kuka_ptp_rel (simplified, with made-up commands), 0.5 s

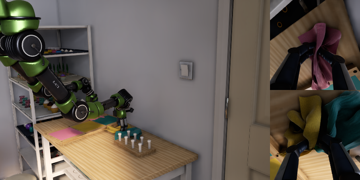R joints -13 29 66 37 -78 108, 650 -23 802, 6 0 -100, -15 -99 -1, 0, tips 0 -9 146, 12 4 146, -12 1 146. L joints 22 34 58 -153 69 -64, 682 429 801, -1 15 -99, 81 -58 -10, 0, tips 0 9 144, 12 -5 146, -12 -5 146. Torso joints 600. Base. Camera -204 -1303 1383, 59 78 -21, 80 -60 -3

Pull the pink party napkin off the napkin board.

R: PTP_REL {A1 0.24, A2 0.01, A3 -0.01, A4 0.06, A5 -0.16, A6 -0.19}
L: PTP_REL {A1 0.17, A2 0.12, A3 -0.41, A4 0.12, A5 -0.17, A6 -0.29}
